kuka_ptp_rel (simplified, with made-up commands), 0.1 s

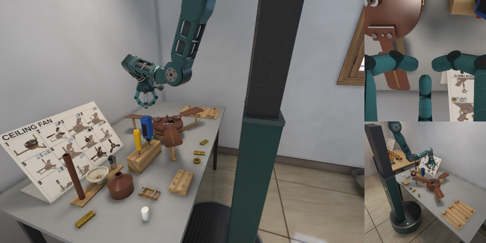R joints 12 14 90 -40 -108 -82, 437 -141 950, 9 -1 -100, 48 88 3, 22, tips 0 -20 137, 16 9 136, -17 10 136. Torso joints 842. Base. Camera -65 596 1249, 34 -85 -41, -93 -36 -3

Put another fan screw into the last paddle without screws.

PTP_REL {A1 -3.02, A2 -0.88, A3 0.75, A4 0.72, A5 -0.10, A6 0.91}
GRIP(21.9)
